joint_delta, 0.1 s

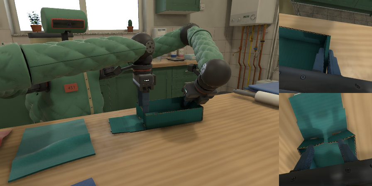R joints 102 30 -87 115 -77 94 -153, 628 15 63, 0 0 -100, -86 51 0, 58. L joints 116 32 -120 95 -50 114 -156, 701 204 39, -62 34 -71, 51 86 -3, 9. Torso joints 455. Base. Camera 1061 -416 295, -69 66 -29, 70 72 -3

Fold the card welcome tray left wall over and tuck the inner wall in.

R496501496500497498501502 L499487480496496506498498 T499 B500500500
